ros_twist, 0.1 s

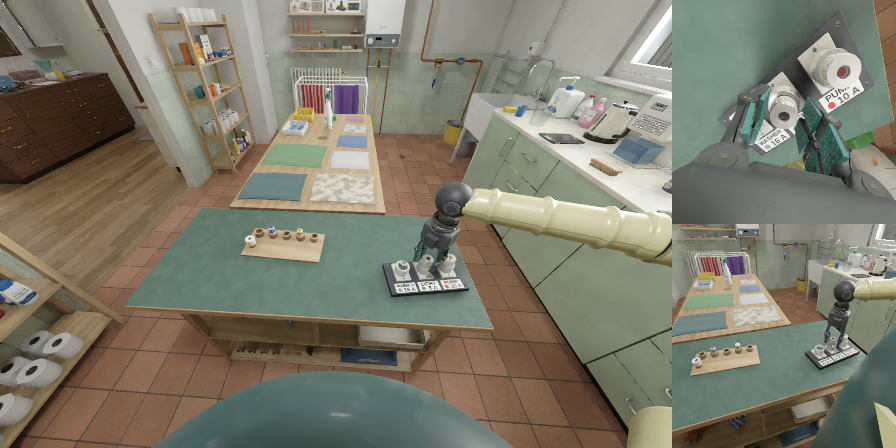R 593 -256 86, 0 0 -100, -73 -68 0, 44. Camera 133 4 645, 73 5 -68, 6 -100 0

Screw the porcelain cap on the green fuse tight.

twist: {linear: {x: 0.002, y: -0.004, z: -0.001}, angular: {x: 0.00, y: 0.00, z: 1.85}}
gripper: {position: 0.044}
